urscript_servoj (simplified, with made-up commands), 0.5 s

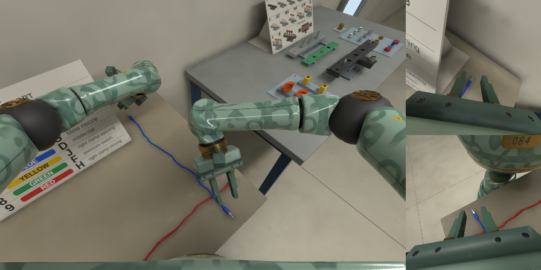R joints 76 12 -101 89 151 -123 100, 280 -62 98, -62 -26 -74, -39 92 0, 34. L joints 72 17 -84 53 66 -106 -39, 633 289 95, 30 61 -74, 90 -43 1, 34. Torso joints 411. Base. Head 0 53. Camera 117 0 580, 60 0 -80, 0 -100 0
right: servoj([1.3280, 0.2036, -1.7587, 1.5553, 2.6285, -2.1532, 1.7367])
right: rq_move(177)
left: servoj([1.2628, 0.3032, -1.4734, 0.9299, 1.1495, -1.8508, -0.6757])
left: rq_move(177)
set_torso([0.411])
set_base([0.000, 0.000, 0.0000])
set_head([-0.0015, 0.9278])

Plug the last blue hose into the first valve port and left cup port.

right: servoj([1.2262, 0.1687, -1.7657, 1.4247, 2.5779, -2.1848, 1.6784])
left: servoj([1.2107, 0.2112, -1.5199, 0.7490, 1.0598, -1.7366, -0.6987])
set_torso([0.413])
set_base([0.000, 0.000, -0.0001])
